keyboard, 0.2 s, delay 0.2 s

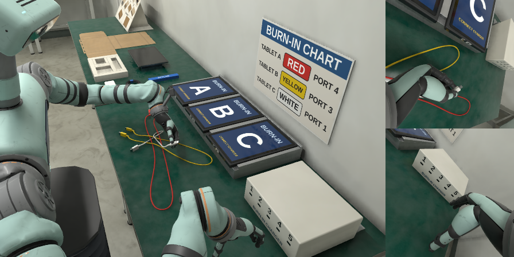R 99 616 417, 0 100 0, 93 1 36, 81, tips 13 -10 103, 18 89 104, 3 89 105. L -63 634 823, 15 11 -98, -44 -88 -16, 1, tips 12 -34 104, 18 -46 105, 3 -48 104. Base. Camera 720, 0 58 82, 100 0 0

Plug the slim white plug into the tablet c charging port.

L> d11 f5 s5 k3 q5 j4 x1
